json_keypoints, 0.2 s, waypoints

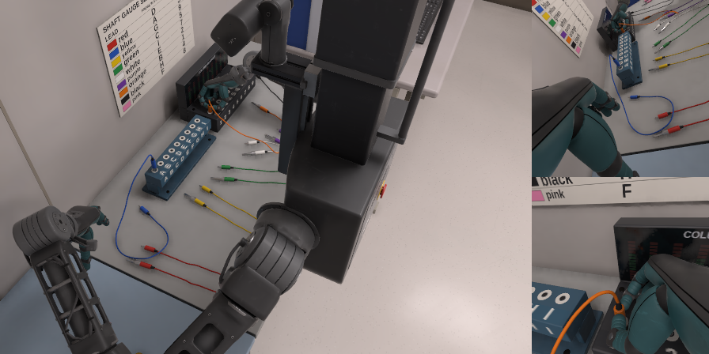R 540 -367 70, 0 62 -79, 100 1 1, 2, tips 19 34 106, 18 57 108, 7 45 63, -10 43 56. L 445 286 226, 0 0 -100, -34 94 0, 96, tips 15 12 123, 21 -106 124, 4 -106 125, -13 -107 122. Base. Camera -126 666 1148, 26 -60 -76, -90 -43 3
{"right": {"points": [539.8, -440.9, 164.4, 528.8, -367.2, 69.7, 550.7, -367.0, 69.8], "thumb": [19.1, 34.2, 106.0], "index": [18.4, 57.5, 107.7], "middle": [6.8, 44.9, 62.7], "ring": [-10.4, 42.8, 55.6]}, "left": {"points": [445.3, 285.8, 345.7, 425.4, 340.5, 225.8, 465.4, 231.6, 225.7], "thumb": [15.0, 12.0, 123.1], "index": [21.1, -105.7, 124.2], "middle": [4.0, -106.2, 125.3], "ring": [-12.5, -106.9, 121.5]}, "base": [0.0, 0.0, 0.000]}

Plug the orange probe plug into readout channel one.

{"right": {"points": [537.8, -439.6, 153.5, 526.9, -366.0, 58.9, 546.9, -365.8, 58.8], "thumb": [19.2, 48.8, 98.0], "index": [21.6, 42.2, 98.0], "middle": [6.8, 44.9, 62.6], "ring": [-10.4, 42.8, 55.5]}, "left": {"points": [444.2, 286.5, 345.5, 424.2, 341.3, 225.6, 464.2, 232.4, 225.3]}}
